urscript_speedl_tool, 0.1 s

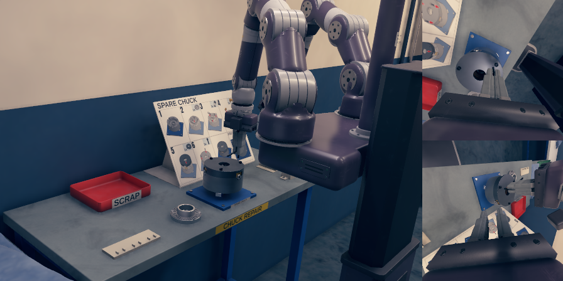R 193 424 1482, -47 71 -52, -47 -71 -53, 22. L 120 460 1360, 0 100 0, 88 0 -48, 4. Base. Camera 616, 2 30 95, 100 -7 0

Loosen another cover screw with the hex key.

speedl(in_tool([0.000, 0.000, 0.000, 0.00, 0.00, 0.00]), a=5) # right
rq_move(197) # right
speedl(in_tool([-0.012, -0.046, -0.015, 0.00, 0.00, 1.14]), a=5) # left
rq_move(255) # left
set_base([0.000, 0.000, 0.00])
